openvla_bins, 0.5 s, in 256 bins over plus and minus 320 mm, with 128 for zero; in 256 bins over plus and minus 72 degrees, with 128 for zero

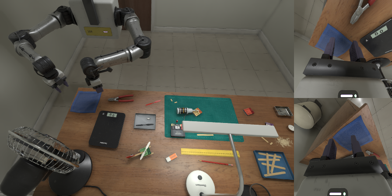R -513 -67 855, 1 55 83, 55 -70 46, 42. L -296 -64 872, 1 56 83, 44 74 -50, 43. Base. Camera 811, -1 -56 -83

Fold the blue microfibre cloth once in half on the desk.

133 157 127 127 104 91 91 112 158 120 128 153 164 89 128 128 128
